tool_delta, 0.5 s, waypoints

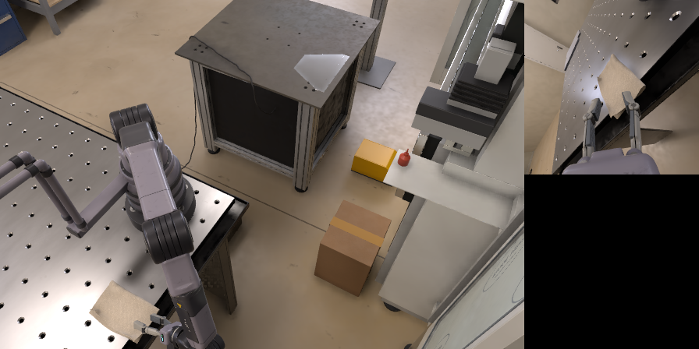R -288 993 346, -80 42 43, 60 57 56, 36. Camera 1043, -1 78 63, 100 1 0

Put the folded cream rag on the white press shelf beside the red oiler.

R477519495513510566500
